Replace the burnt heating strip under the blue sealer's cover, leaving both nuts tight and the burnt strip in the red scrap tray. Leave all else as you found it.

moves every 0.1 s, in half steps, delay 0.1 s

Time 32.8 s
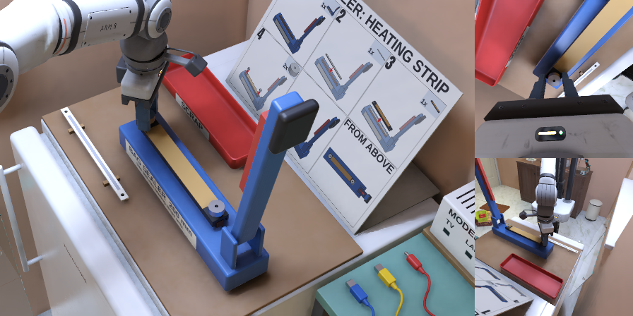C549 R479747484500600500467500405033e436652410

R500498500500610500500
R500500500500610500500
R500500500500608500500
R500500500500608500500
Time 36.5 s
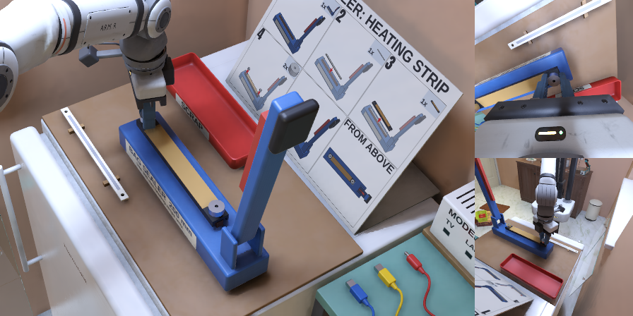C549 R478747484500600499465501594023e436652410

R501500502500390500500
R501500502500390500500
R501500502500390500500
R499500503500390500500
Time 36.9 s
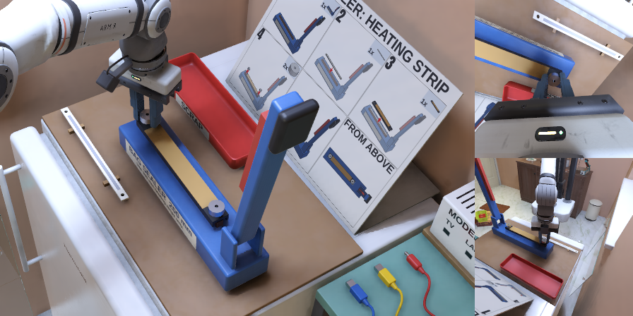C549 R479747484500600500409501542023e436652410

R499500503500392500500
R498500501500392500500
R498500501500390500500
R499500503498390501500
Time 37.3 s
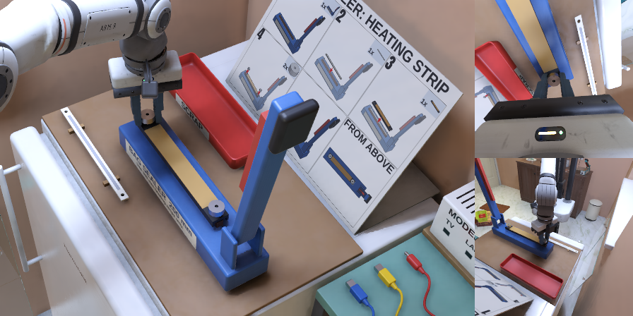C549 R479747484501600500406501466023e436652410

R499500503498390501500
R499500503500392500500
R498500501500392500500
R498500501500390500500
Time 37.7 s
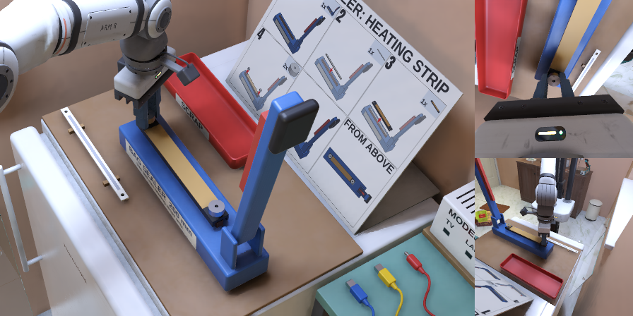C549 R479747484501600500458500409023e436652410

R498500501498390501500
R498500501498390501500
R498500501500390500500
R500500500500398500500
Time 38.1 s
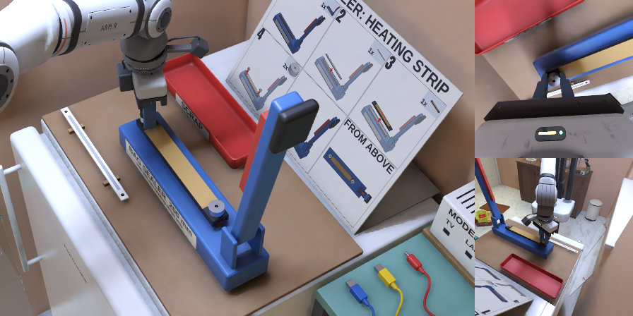C549 R479747484500600500535500406023e436652410

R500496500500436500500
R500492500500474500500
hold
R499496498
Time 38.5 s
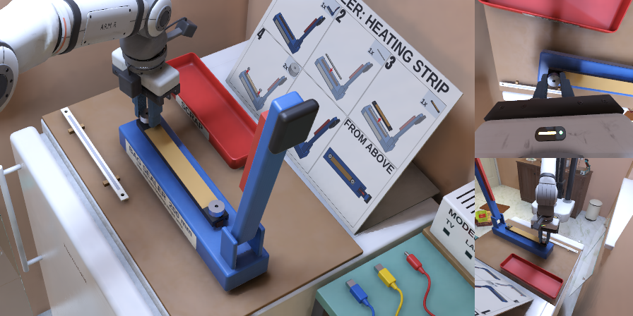C549 R479746484500600500575500434023e436652410

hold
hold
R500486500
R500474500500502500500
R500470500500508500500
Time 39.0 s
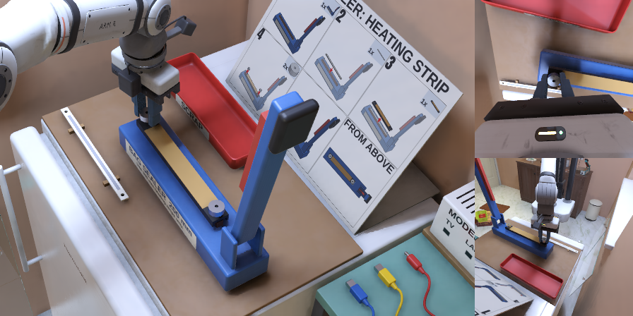C549 R479745484500600500575500434023e436651409

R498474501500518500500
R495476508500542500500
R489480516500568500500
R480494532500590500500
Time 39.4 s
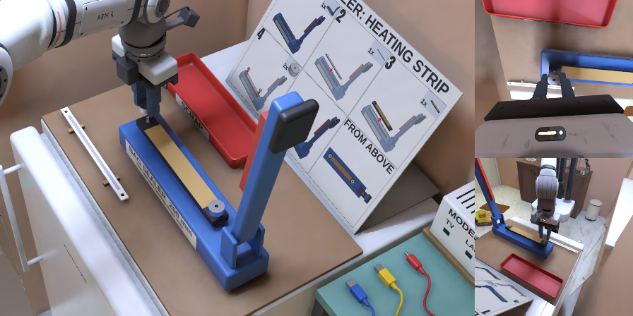C549 R478739485500600500564500423024e435650408

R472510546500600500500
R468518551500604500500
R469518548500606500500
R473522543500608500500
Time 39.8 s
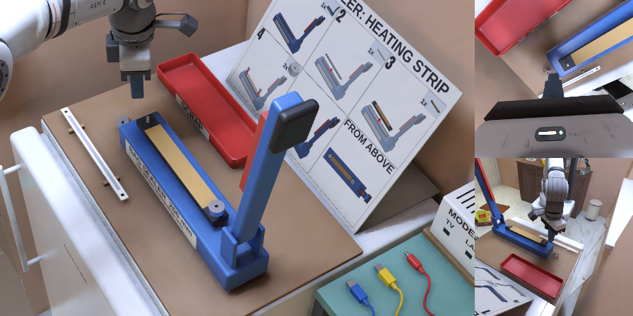C549 R473740493500600500501500400000e434654413

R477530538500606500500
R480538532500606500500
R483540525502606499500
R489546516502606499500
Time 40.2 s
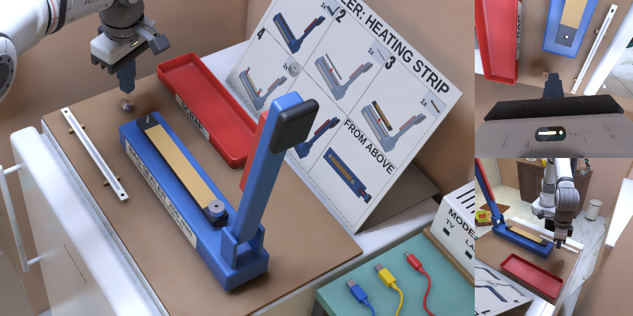C549 R468746501500600499431500427000e433659420

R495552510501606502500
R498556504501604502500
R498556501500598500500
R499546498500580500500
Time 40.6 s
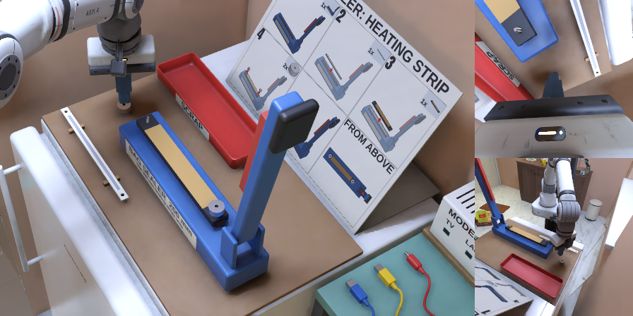C549 R467757504500600500400500494000e434663424

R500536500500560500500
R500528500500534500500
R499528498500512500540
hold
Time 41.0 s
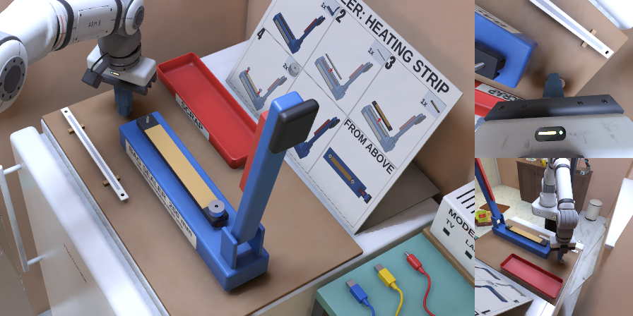C549 R466763504500600500408500538000e434665426

hold
R502504503500500500503
hold
hold
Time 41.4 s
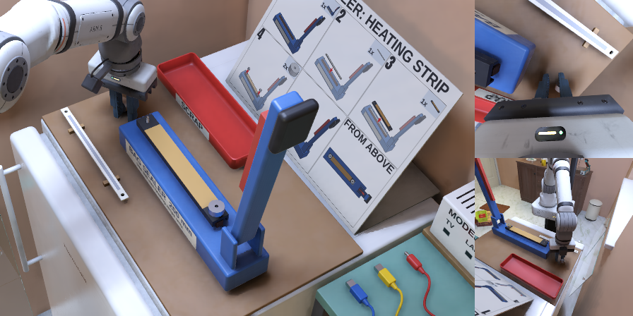C549 R467766504500600500408500539023e435665426

hold
hold
hold
R498496501500500500519
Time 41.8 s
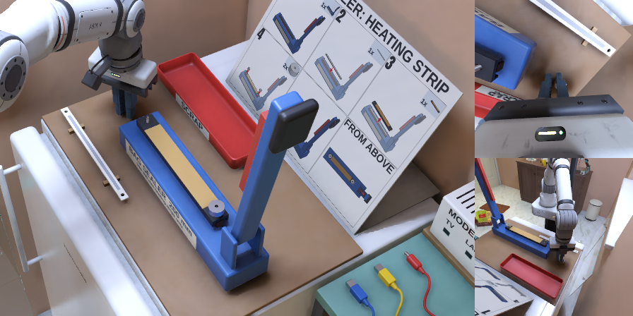C549 R467764504500600501408500539005e434665426

R498492501
R496488500
R499488503
R505492508
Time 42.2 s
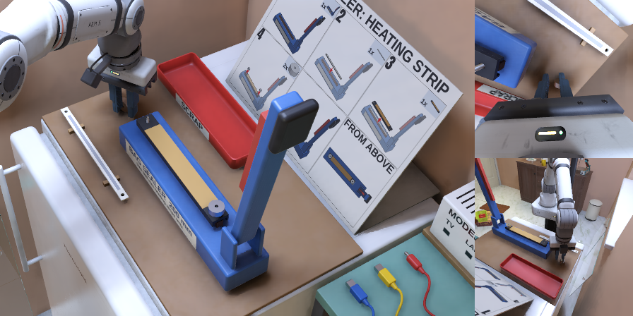C549 R466762504500600501408500539024e434664425

R509494511
R509496511
R508496509
R507496507500500500518
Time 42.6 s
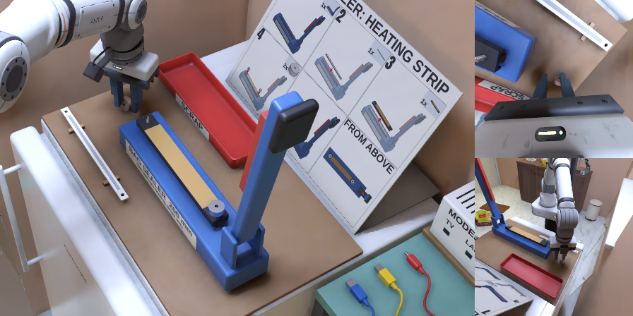C549 R468761506500600501408500539024e435665426

R504486507
R501478506497500499500
R499476510
R500482514
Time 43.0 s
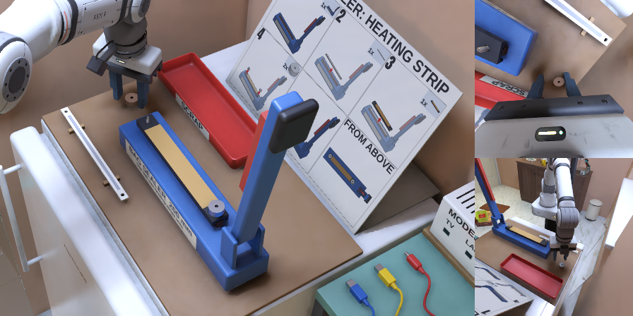C549 R469758507500600500408500539043e435666427

R500490512
hold
R500498500
hold
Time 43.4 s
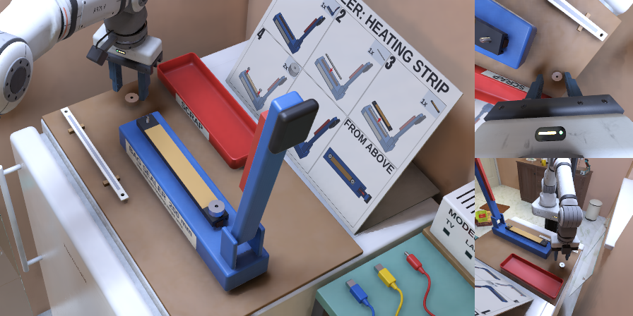C549 R469756509500600500408500539042e435667428

hold
R498486501
R498472501
R498464501500506500500
R501466497500514500500
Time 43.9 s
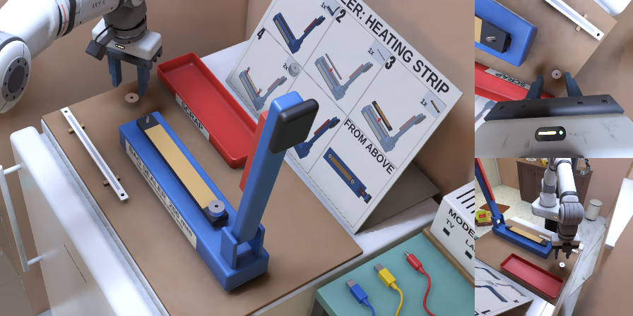C549 R469752510500600500408500540042e435667428

R504460495500534500500
R507452489500558500500
R515448472500580500500
R526456451497594499500
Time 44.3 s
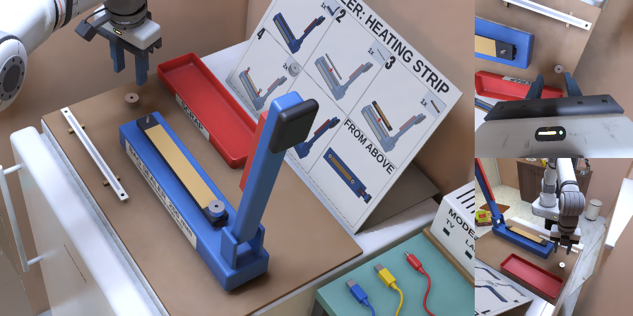C549 R470743508500600500425500566042e434664425

R538472429499600498500
R546488415499602498500
R551496409499604498500
R553498408499604498500
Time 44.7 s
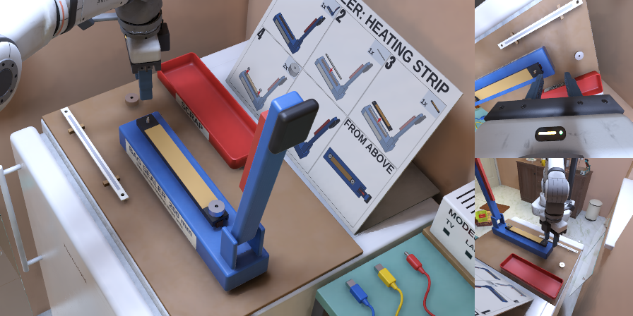C549 R478739493501600499487501599042e435656416

R553500410499602498500
R551498412501602497500
R551496412501604497500
R551494412501604497500
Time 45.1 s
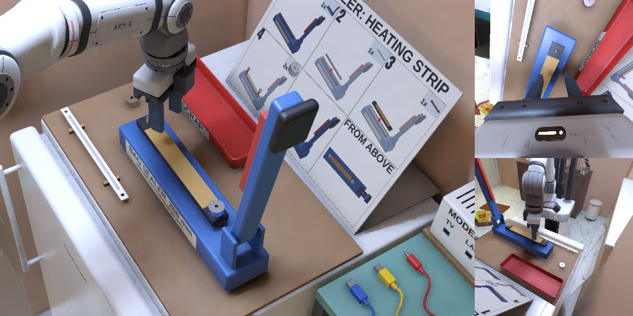C549 R488738474501600499557501582042e438649404

R552494410499602498500
R551496409499602498500
R550496407500602496500
R546496408500600496500
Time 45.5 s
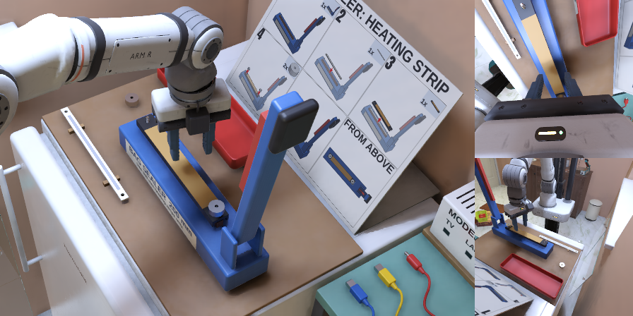C549 R499738456501600498598500521042e439645395

R539498419501588497500
R534498434499574498500
R525500454499552498500
R517498471499532498500
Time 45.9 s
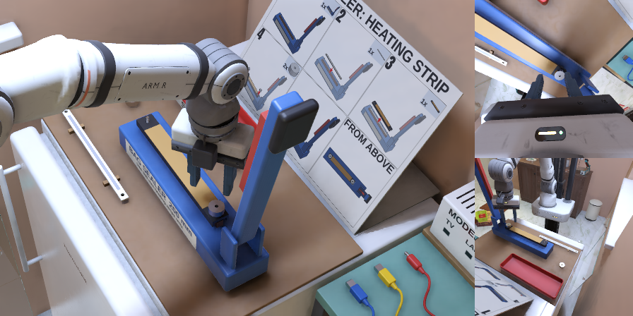C549 R507737440501600497593498463042e440642387

R509498487499516498500
hold
hold
hold
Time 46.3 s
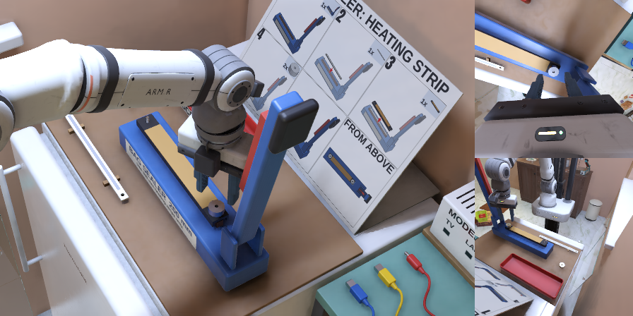C549 R509737437502600497588497453042e441642385

hold
R499512498
R498524497
R501534497
R502536499
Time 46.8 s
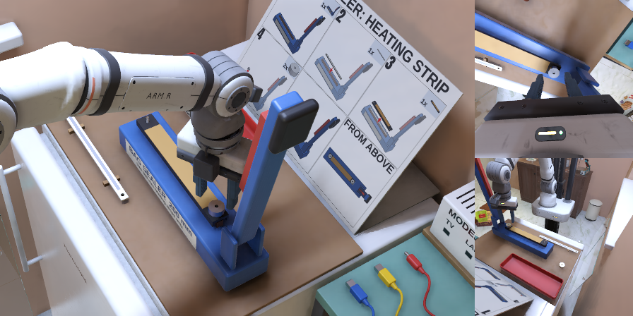C549 R508740437502600497588497453042e441642386

R500534500
R500524500
R500510500
hold
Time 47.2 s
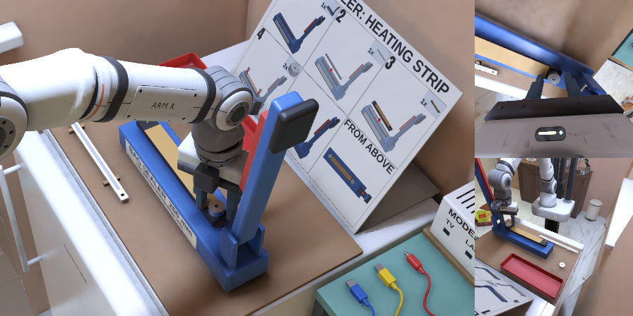C549 R509746437502600497588497453042e444644387

R500500500
R500500500500500500460
R500500500500500500460
R500500500500500500460
R500500500500500500467
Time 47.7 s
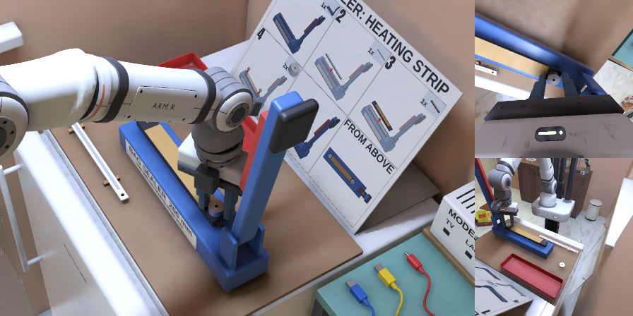C549 R509746437502600497588497453028e444644387

hold
hold
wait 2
R500500500500454500500
R500500500499408503500
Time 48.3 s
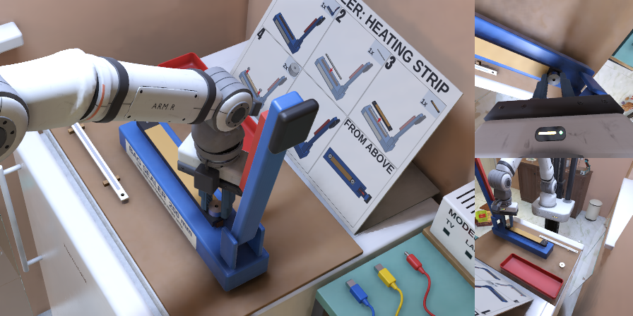C549 R509746437502600497589497455024e444644387

R500498500498386504500
R500498500498384504500
R500498500498384504500
R500498500498384504500
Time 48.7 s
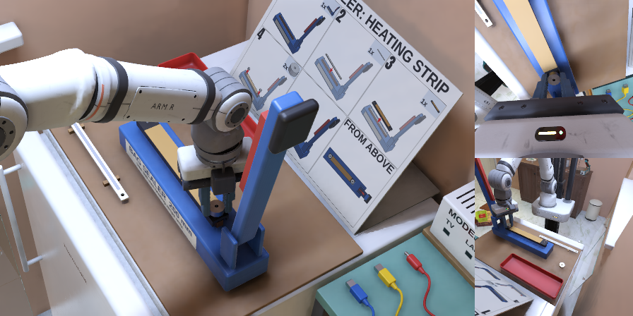C549 R508746437502600497594499534023e444644387

R500498500498384504500
R500498500496384505500
R500498500496384505500
R500498500495384503500
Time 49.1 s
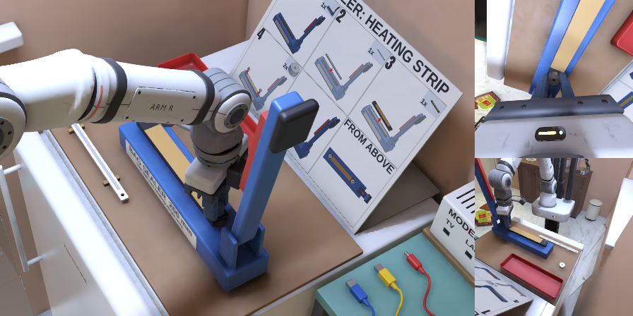C549 R508746437502600497538502592023e443643387

R500500500497384502500
R500500500495384503500
R500500500495384503500
R501500502495384503500
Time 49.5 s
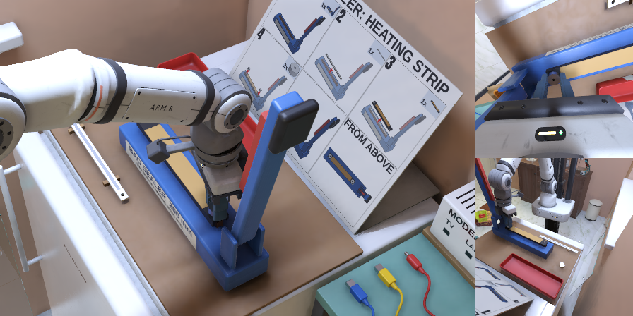C549 R508746436502600498458503591023e443643387

R501500502495384503500
R498500501497384502500
R498500501498384504500
R498500501498392504500
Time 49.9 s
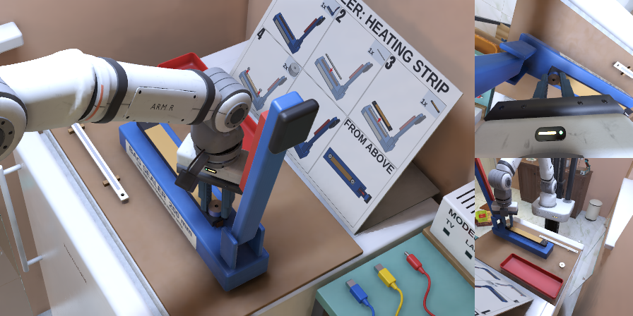C549 R509746436502600497405503530023e443644387

R498500501498430504500
hold
R498500501500496500500
R498500501500500500500
